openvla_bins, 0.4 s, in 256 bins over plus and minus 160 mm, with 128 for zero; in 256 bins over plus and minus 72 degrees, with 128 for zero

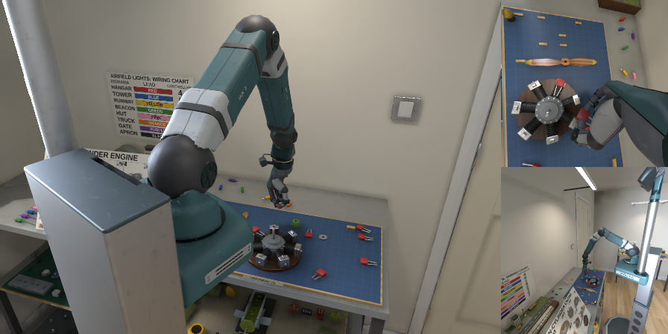R 100 130 1159, 26 96 -11, -33 20 92, 11, tips 18 28 107, 18 63 108, 6 45 63. Base. Camera 794, -1 -89 -47

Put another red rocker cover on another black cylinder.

129 145 95 106 73 123 0 128 128 128 128 128 128 128 128 128 128 128 128
